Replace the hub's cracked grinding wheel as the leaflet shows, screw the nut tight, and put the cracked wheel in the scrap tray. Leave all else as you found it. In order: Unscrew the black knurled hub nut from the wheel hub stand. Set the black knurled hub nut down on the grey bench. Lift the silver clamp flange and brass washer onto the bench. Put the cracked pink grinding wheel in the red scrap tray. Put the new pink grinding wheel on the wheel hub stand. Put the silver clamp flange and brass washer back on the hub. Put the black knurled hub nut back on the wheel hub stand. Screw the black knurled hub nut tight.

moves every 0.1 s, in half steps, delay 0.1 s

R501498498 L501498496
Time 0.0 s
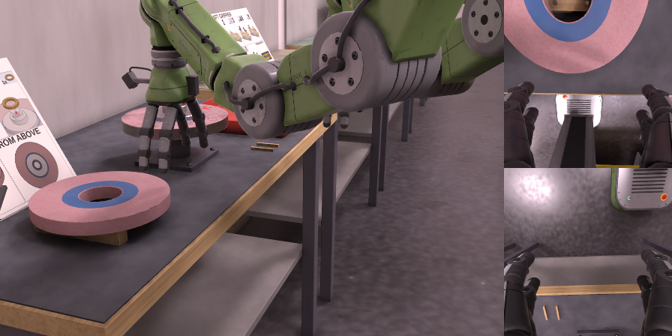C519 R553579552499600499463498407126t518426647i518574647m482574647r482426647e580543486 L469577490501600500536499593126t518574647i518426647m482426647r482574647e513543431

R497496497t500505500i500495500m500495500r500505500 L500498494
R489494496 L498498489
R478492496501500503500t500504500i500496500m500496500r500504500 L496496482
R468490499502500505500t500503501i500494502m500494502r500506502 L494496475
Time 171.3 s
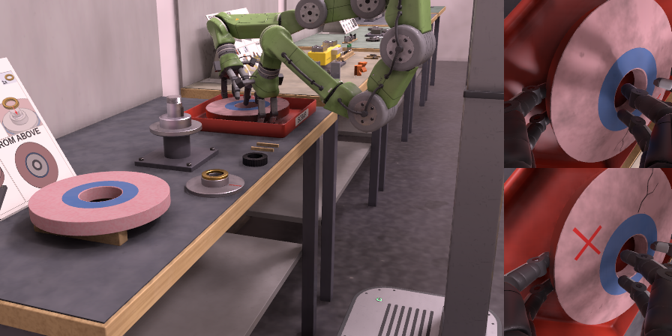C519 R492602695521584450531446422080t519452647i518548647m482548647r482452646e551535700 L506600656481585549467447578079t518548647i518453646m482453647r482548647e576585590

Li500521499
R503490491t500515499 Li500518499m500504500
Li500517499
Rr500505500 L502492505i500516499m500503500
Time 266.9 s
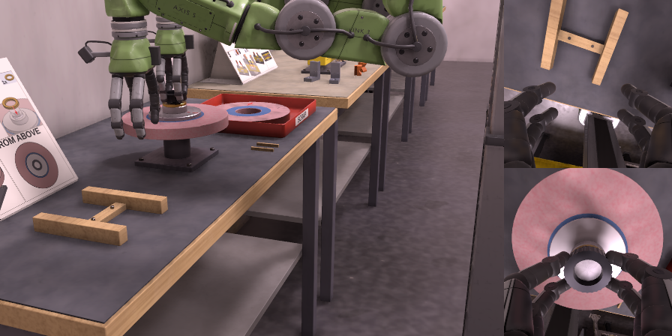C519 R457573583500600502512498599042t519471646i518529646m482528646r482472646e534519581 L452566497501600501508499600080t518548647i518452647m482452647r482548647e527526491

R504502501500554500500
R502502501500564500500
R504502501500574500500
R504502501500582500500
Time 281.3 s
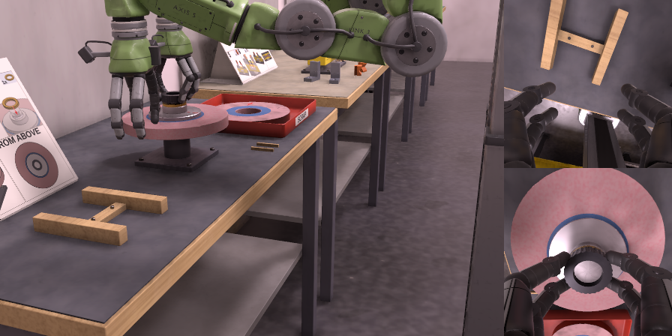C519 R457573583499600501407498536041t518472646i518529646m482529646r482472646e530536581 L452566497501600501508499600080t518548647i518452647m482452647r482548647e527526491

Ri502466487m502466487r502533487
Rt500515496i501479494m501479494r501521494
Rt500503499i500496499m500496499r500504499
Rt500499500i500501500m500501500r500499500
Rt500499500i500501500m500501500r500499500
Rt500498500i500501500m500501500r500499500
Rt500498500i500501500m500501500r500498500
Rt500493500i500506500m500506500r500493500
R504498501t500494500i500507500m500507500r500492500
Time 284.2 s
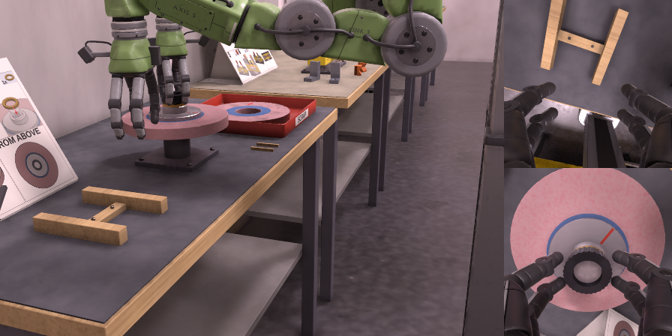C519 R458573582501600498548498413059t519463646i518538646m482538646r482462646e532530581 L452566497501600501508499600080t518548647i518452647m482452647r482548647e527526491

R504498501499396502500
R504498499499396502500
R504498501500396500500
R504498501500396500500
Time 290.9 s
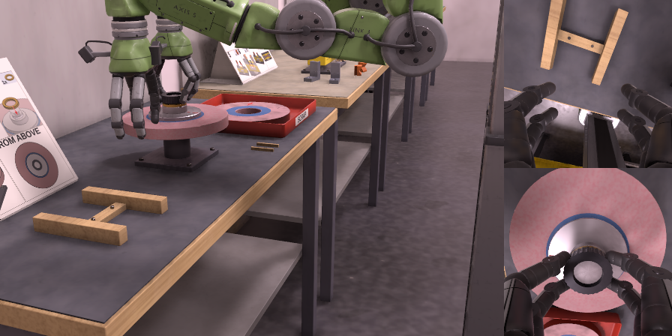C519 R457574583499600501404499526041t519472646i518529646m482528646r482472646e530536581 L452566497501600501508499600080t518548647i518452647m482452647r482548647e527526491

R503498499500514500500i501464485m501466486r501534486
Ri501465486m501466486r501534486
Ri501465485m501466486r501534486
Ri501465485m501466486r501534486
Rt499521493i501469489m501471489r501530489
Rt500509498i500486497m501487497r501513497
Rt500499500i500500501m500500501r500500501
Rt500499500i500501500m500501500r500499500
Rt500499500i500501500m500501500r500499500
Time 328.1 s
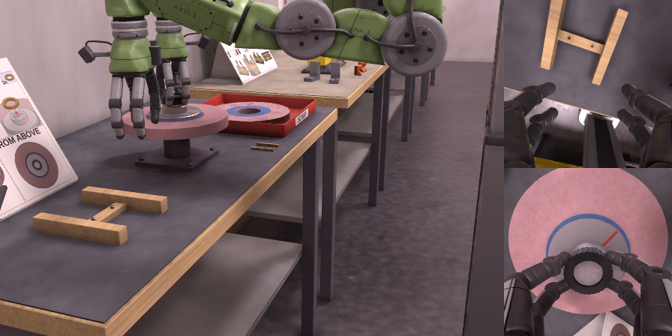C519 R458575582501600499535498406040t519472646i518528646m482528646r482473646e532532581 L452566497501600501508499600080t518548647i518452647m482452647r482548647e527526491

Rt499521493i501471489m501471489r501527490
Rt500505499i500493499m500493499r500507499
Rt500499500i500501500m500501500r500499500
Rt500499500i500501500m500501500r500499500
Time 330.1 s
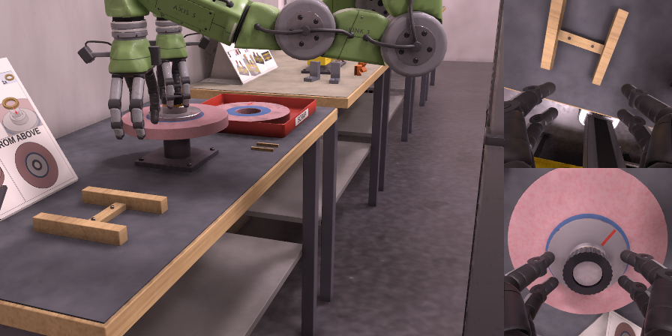C519 R458575582501600498530498405080t519452646i518548647m482548646r482452646e532532581 L452566497501600501508499600080t518548647i518452647m482452647r482548647e527526491

hold
R504492501t500496500i500504500m500504500r500497500
R504486501t500491500i500509500m500509500r500491500
R504480501t500491500i500509500m500509500r500491500
R504476501
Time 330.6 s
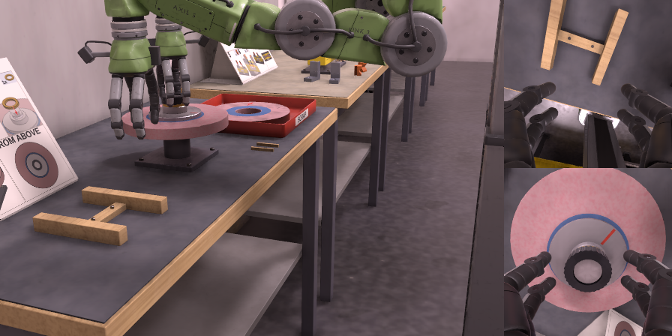C519 R458573582501600498530498405092t519446647i518554647m482554647r482446647e532531581 L452566497501600501508499600080t518548647i518452647m482452647r482548647e527526491

R504470501i500503500m500503500
R504464501
R506456500499504502500e499468502
R510454502501508504500
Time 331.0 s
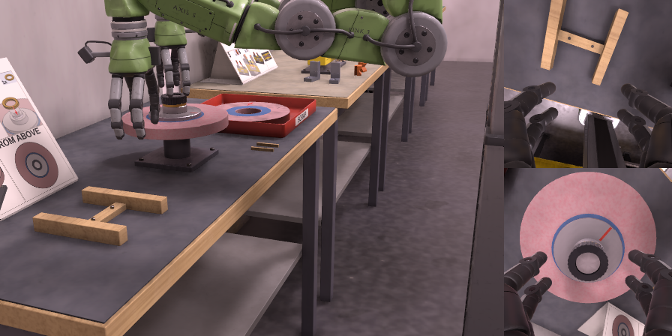C519 R458567582501600498530498405099t519442647i518558647m482558647r482443647e531528581 L452566497501600501508499600080t518548647i518452647m482452647r482548647e527526491

R522458499500514506500
R535468498499522508500
R544478497500526511500
R550490497502528511500
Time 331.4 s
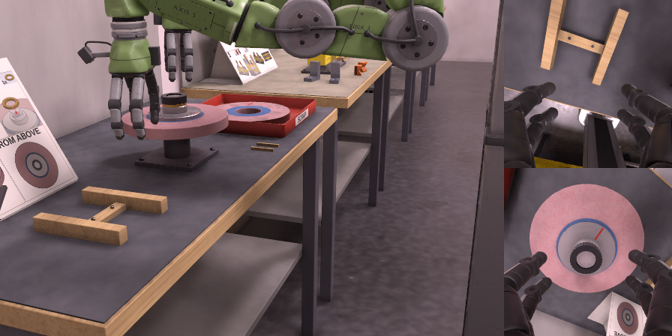C519 R464558582493600499515500401099t519442647i518558647m482558647r482442647e538527581 L452566497501600501508499600080t518548647i518452647m482452647r482548647e527526491

R553496496500528511500
R551498493500526511500
R551500493500526511500
R553500496500528511500
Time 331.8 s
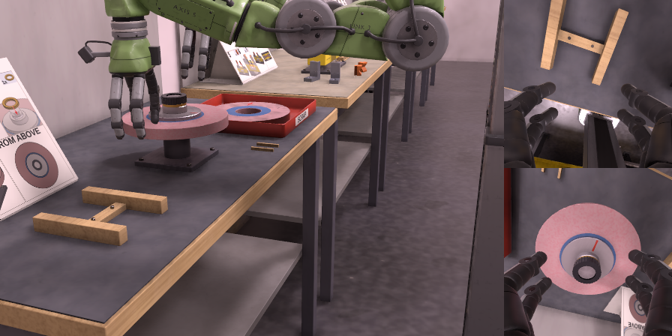C519 R474558580483599502495501400099t519442647i518558647m482558647r482442647e550534579 L452566497501600501508499600080t518548647i518452647m482452647r482548647e527526491

R553500496500528511500
R551500493500526511500
R547498494498524510500
R542498496499522508500
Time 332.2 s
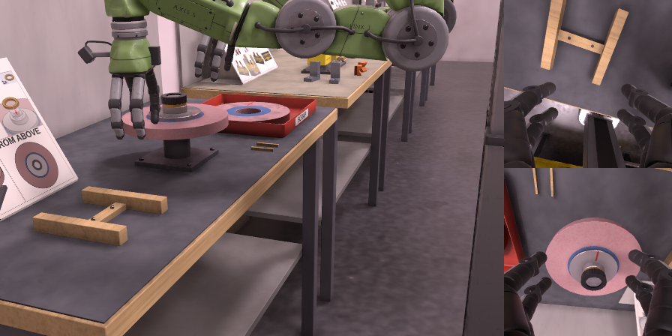C519 R484558579475597506475499403099t519442647i518558647m482558647r482442647e562540578 L452566497501600501508499600080t518548647i518452647m482452647r482548647e527526491

R533500497500518506500
R527502497501514504500
R522502497501510504500
R516500497501508503500
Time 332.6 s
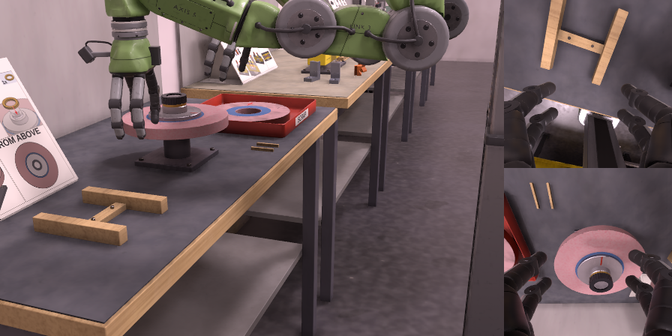C519 R489558579471595509465498406099t519442647i518558647m482558647r482442647e568544577 L452566497501600501508499600080t518548647i518452647m482452647r482548647e527526491

R511500500
hold
hold
R502498501
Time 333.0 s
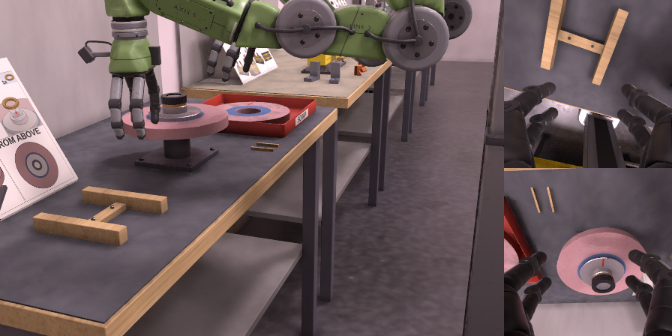C519 R490558579471595510463499407099t519442647i518558647m482558647r482442647e569544577 L452566497501600501508499600080t518548647i518452647m482452647r482548647e527526491

hold
hold
hold
hold
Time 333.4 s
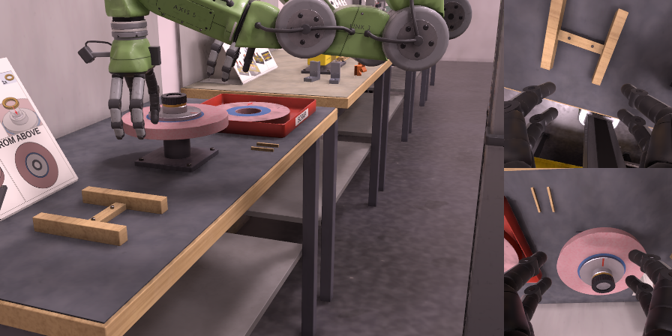C519 R490558579472595510463499407099t519442647i518558647m482558647r482442647e569544577 L452566497501600501508499600080t518548647i518452647m482452647r482548647e527526491

hold
hold
hold
hold
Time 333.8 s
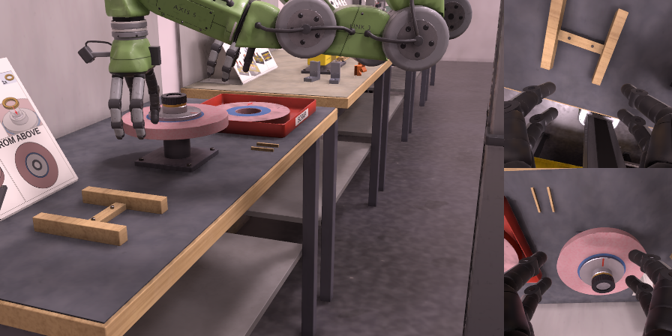C519 R490558579472595510463499407099t519442647i518558647m482558647r482442647e569544577 L452566497501600501508499600080t518548647i518452647m482452647r482548647e527526491

done
